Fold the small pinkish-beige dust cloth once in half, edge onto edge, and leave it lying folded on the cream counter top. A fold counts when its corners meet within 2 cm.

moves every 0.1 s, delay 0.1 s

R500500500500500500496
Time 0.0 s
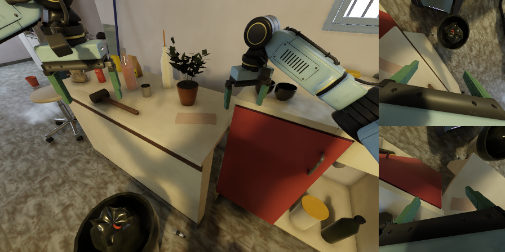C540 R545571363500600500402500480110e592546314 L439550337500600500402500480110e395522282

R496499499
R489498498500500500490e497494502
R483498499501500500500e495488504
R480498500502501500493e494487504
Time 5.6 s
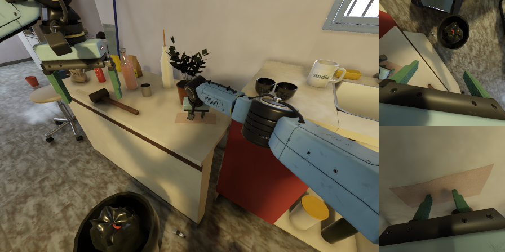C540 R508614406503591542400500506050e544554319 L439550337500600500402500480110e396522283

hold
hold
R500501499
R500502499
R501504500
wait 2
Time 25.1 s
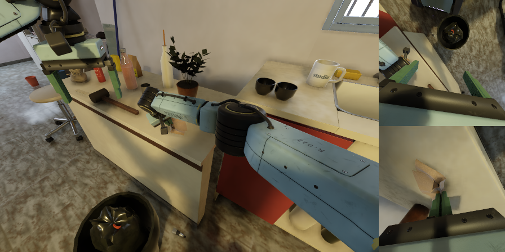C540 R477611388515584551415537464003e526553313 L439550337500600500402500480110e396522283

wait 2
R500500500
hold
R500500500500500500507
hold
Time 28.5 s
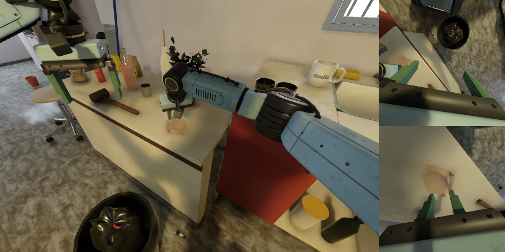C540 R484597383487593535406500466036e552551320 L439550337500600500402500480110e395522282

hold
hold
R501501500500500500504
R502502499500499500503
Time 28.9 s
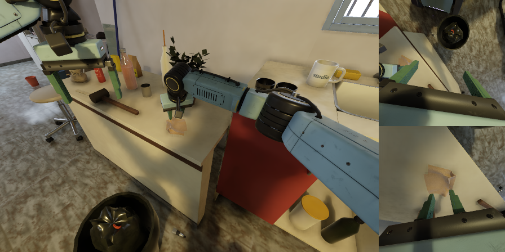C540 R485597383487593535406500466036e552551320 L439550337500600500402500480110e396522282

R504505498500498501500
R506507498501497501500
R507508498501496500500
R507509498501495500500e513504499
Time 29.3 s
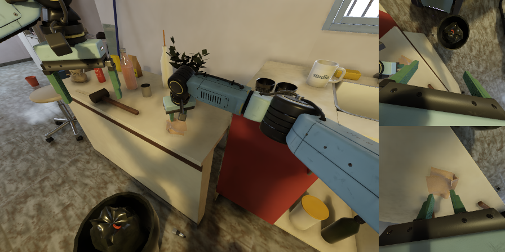C540 R487600382485592535407500463039e555553320 L439550337500600500402500480110e395522282

R507512498501495501500e514504499
R507513498501495501504
R505513498501495501500
R504512499502495501500
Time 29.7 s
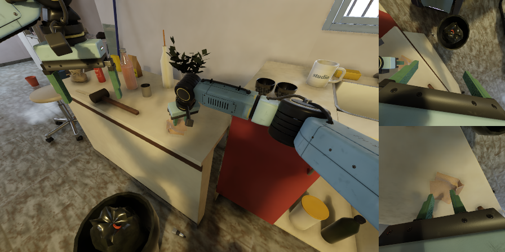C540 R490606381481592536411499455043e562556319 L439550337500600500402500480110e395522282

R502512500501495500500
R501511500501496500500
R500508499
R501506499500499500500
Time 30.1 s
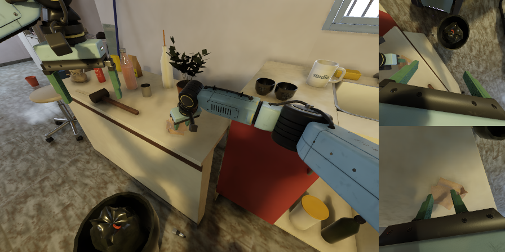C540 R491610381479591536413500450043e563558319 L439550337500600500402500480110e396522282

R500503500500499500503
hold
R499500500500500500494
hold
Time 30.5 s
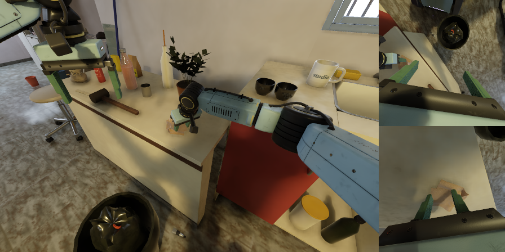C540 R491611381479591536414500449046e563559318 L439550337500600500402500480110e396522282

hold
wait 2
R500501500
R500502500
R500504500
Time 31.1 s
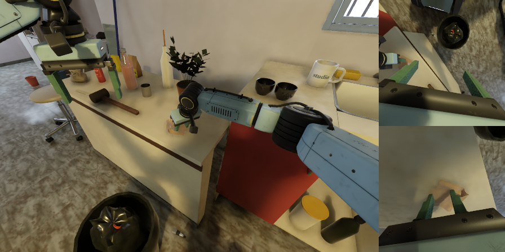C540 R490611381479591536414500450040e563559318 L439550337500600500402500480110e396522282

R500504500
R500504500
R500504500
R500504500
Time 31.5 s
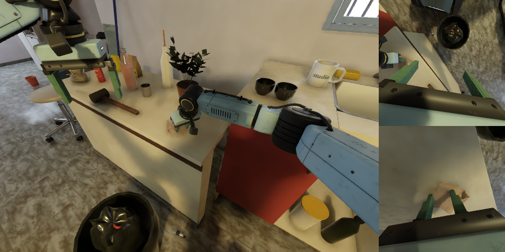C540 R490613381479591536414500449040e563560318 L439550337500600500402500480110e396522282

R500504500
R500504500
R500500500
hold
hold
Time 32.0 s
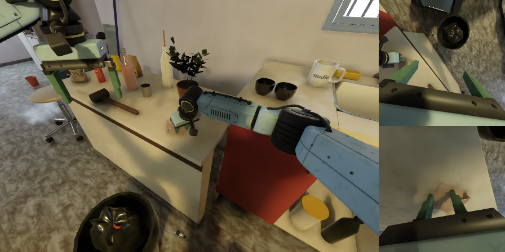C540 R490614381479591536414500450040e563560318 L439550337500600500402500480110e396522283

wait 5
R500502500
hold
R500503500500500500504
R501503500
R502503500500500500504
R502503501
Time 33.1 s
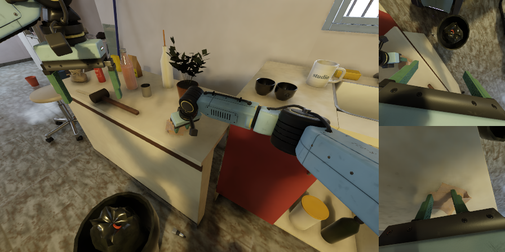C540 R491614381478591536414500449048e563560318 L439550337500600500402500480110e396522283

R502503501
R502502501499500500503
R503501501499500500506
R503501501
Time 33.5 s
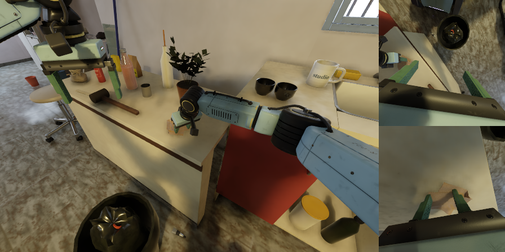C540 R491614382478591536414499449054e563560318 L439550337500600500402500480110e396522283

R502502501500500500504
R502502501
R502502501500500500503
R502503502
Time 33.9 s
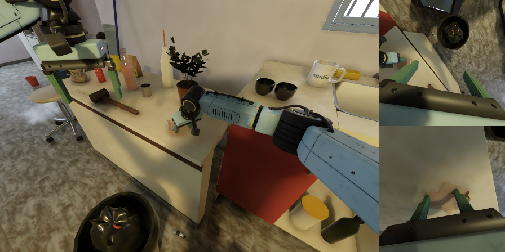C540 R492614382478591536414500449060e564560318 L439550337500600500402500480110e396522283

R502503502500500500504
R502503501
R502503501
R503502501499500500503
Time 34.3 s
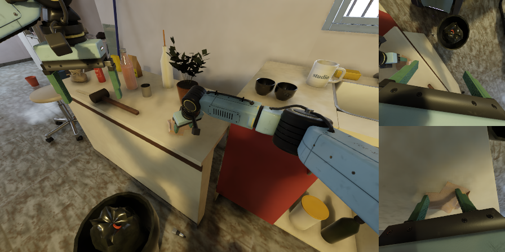C540 R492614383478591536414500449064e564560318 L439550337500600500402500480110e396522283

R503501501499500500507
R502501501
R502502501
R502501502500500500503
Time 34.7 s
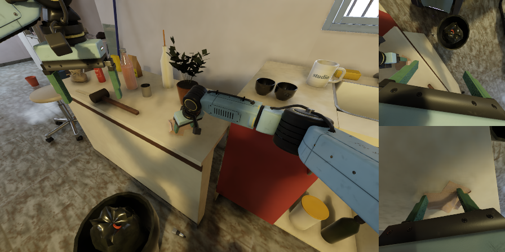C540 R493614383478591536414500449071e564560318 L439550337500600500402500480110e396522283

R503501502
hold
hold
R500500500500501500503
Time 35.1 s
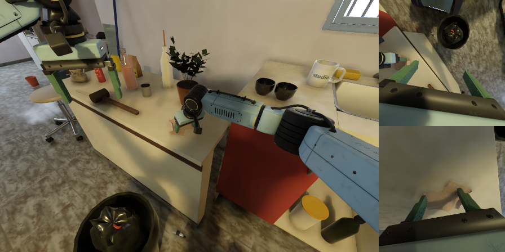C540 R494614383478591536414500449074e565560318 L439550337500600500402500480110e396522283

R500501500
R501502501500500500503
hold
R502502501500500500503
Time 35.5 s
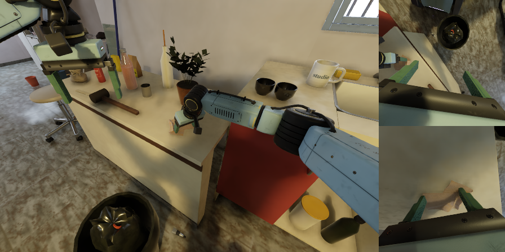C540 R494614384479591536414500449080e565560318 L439550337500600500402500480110e396522283

R502502501
R502503501500500500503
R502503501
R502503501
